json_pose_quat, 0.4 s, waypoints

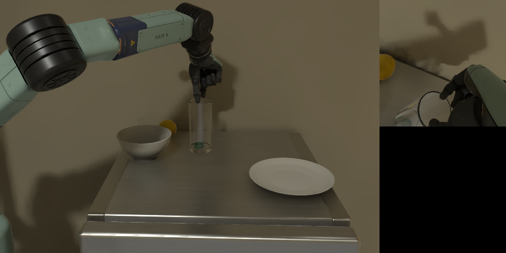R 171 617 164, 0 0 -100, -50 87 0, 20, tips 15 22 124, 15 72 126, 6 43 74, -10 40 66, -22 39 59. Camera 948 -120 449, -70 63 -33, 67 74 -1
{"arm": {"position": [0.171, 0.617, 0.164], "rotation": [0.001, 0.258, -0.966, -0.001], "gripper": 0.020, "thumb": [0.015, 0.022, 0.124], "index": [0.015, 0.072, 0.126], "middle": [0.006, 0.043, 0.074], "ring": [-0.010, 0.040, 0.066], "little": [-0.022, 0.039, 0.059]}}

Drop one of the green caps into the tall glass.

{"arm": {"position": [0.167, 0.612, 0.178], "rotation": [-0.004, 0.267, -0.964, -0.005], "gripper": 0.021, "middle": [0.006, 0.044, 0.075], "little": [-0.021, 0.039, 0.059]}}
